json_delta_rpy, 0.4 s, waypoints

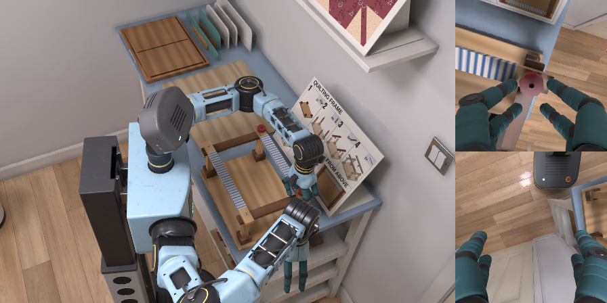R 360 -251 1137, 0 0 -100, 0 100 0, 112, tips 19 -66 131, 19 66 131, -19 66 131, -19 -66 131. L 463 46 1009, 0 0 -100, 56 -83 0, 37, tips 19 28 131, 19 -26 131, -19 -20 130, -19 20 130. Base. Camera 123 -807 2259, 8 64 -76, 99 -11 1

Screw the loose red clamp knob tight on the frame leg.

{"right": {"position": {"x": -0.1, "y": 0.2, "z": 0.0}, "rotation": {"roll": -0.1, "pitch": 0.0, "yaw": 0.0}}, "left": {"position": {"x": 3.6, "y": -2.9, "z": 0.6}, "rotation": {"roll": 0.0, "pitch": 0.0, "yaw": 12.3}, "grip": 0.37, "thumb": {"thumb_x": 0.0, "thumb_y": 0.8, "thumb_z": 0.0}, "index": {"index_x": 0.0, "index_y": -3.3, "index_z": -0.1}, "middle": {"middle_x": 0.0, "middle_y": -7.9, "middle_z": 0.3}, "ring": {"ring_x": 0.0, "ring_y": 7.9, "ring_z": 0.9}}, "base": {"forward": -0.1, "left": 0.1, "turn_left": 0.0}}
